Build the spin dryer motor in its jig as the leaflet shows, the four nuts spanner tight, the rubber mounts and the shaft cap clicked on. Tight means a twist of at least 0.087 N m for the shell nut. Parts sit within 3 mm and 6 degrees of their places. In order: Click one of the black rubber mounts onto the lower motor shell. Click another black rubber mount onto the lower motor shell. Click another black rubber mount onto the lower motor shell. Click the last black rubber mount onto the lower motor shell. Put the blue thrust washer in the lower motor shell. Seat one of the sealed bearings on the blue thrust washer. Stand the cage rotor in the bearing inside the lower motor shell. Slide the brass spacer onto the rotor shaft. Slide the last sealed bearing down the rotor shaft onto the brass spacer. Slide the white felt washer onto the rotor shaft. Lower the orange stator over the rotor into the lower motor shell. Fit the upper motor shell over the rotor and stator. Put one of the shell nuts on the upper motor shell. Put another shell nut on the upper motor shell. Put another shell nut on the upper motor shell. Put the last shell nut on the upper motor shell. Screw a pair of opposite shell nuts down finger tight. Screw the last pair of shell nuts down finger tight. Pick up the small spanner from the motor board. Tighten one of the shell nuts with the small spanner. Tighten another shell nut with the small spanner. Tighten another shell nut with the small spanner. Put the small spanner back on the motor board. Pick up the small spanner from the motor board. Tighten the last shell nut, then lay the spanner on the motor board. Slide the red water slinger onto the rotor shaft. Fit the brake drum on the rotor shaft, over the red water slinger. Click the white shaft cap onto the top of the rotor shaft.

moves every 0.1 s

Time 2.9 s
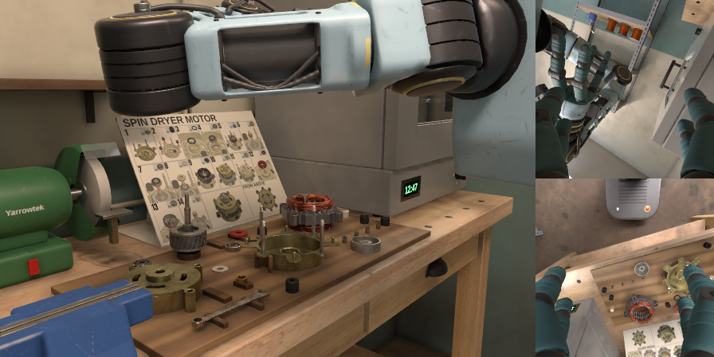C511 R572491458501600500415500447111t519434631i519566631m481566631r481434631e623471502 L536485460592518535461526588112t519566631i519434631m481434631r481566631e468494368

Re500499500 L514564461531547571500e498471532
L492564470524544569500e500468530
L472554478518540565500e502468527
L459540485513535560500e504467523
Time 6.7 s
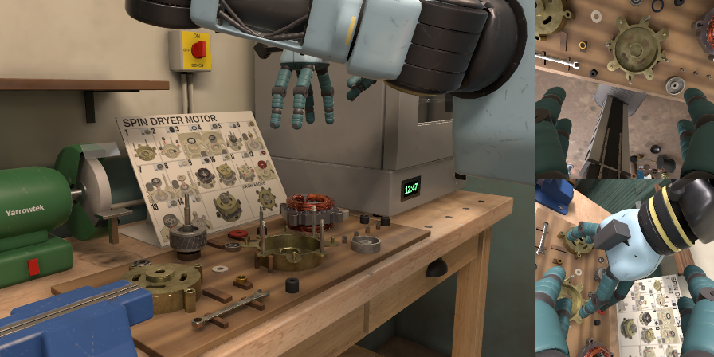C511 R523487455411541482456430556111t519434631i519566631m481566631r481434631e640458499 L511512447500600500549500587112t519566631i519434631m481434631r481566631e470471384

R523485460468475518500e527494494
R535477452493459524500e523499496 L501500499
R543470449529447540500e517505500
R550473454557443557500e511510503
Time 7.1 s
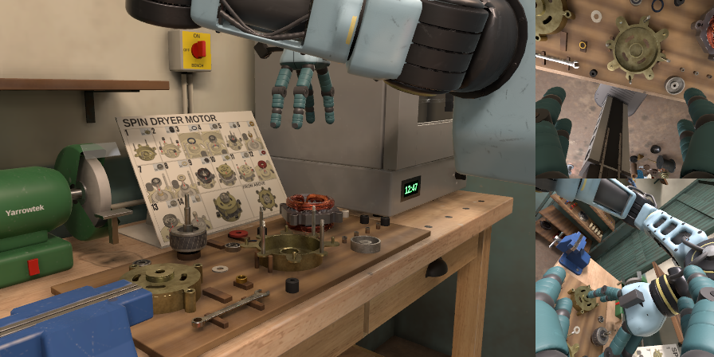C511 R535478438421514440460415533111t519434631i519566631m481566631r481434631e648457498 L511512447500600500549500587112t519566631i519434631m481434631r481566631e470471384

R555491464570443565500e508514505
R558514480572444565500e507515505
R557535498571444560500e505515505
R553548519569446553500e505514504
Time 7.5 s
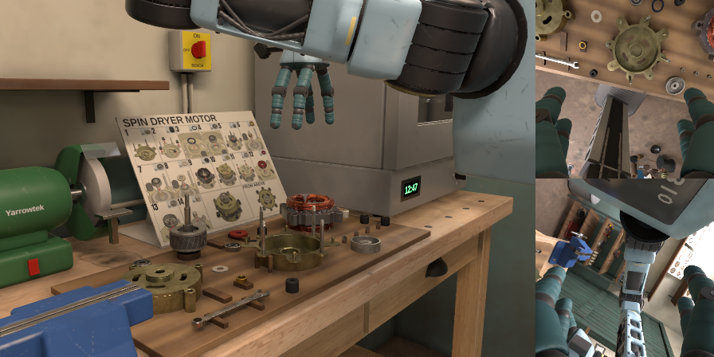C511 R554483432457531415538421452111t519434631i519566631m481566631r481434631e652462499 L511512447500600500549500587112t519566631i519434631m481434631r481566631e470471384

R546556537566448544500e505513504
R540557554563450535500e504511503
R534552566559454525500e503509502
R529544574555458516500e503508502
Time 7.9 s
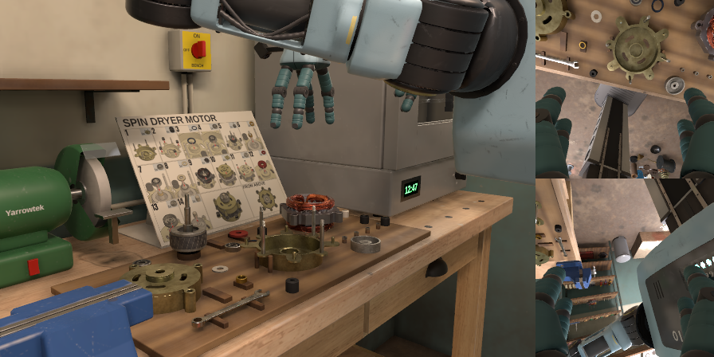C511 R568503450479574436588487455111t519434631i519566631m481566631r481434631e654467500 L511512447500600500549500587112t519566631i519434631m481434631r481566631e470471384

R526534577550463509500e501505501
R524524575545468503500e502507502
R523515570539473499500e502505501
R521508562534479496500e502504501
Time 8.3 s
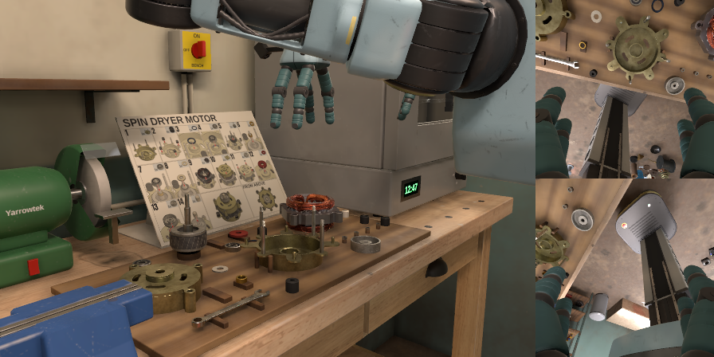C511 R576512477491596474599506490111t519434631i519566631m481566631r481434631e656470500 L511512447500600500549500587112t519566631i519434631m481434631r481566631e470471384

R519503553528484495500e502503500
R516500541522488494500e501503501
R513499529516491495500
R508499518510495496500
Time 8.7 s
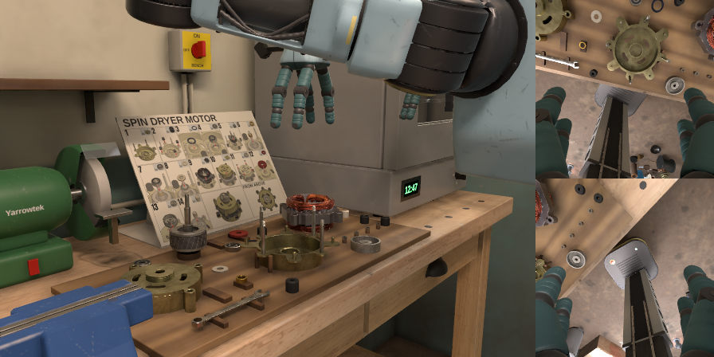C511 R582512491499600497600501505111t519434631i519566631m481566631r481434631e657471500 L511512447500600500549500587112t519566631i519434631m481434631r481566631e470471384

R505499509
hold
hold
hold
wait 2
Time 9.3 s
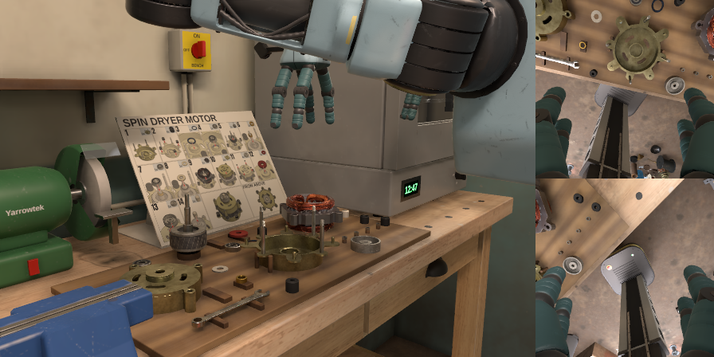C511 R582512493500600500600500506111t519434631i519566631m481566631r481434631e657471500 L511512447500600500549500587112t519566631i519434631m481434631r481566631e470471384

hold
R501499498
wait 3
B500501501
B502508510
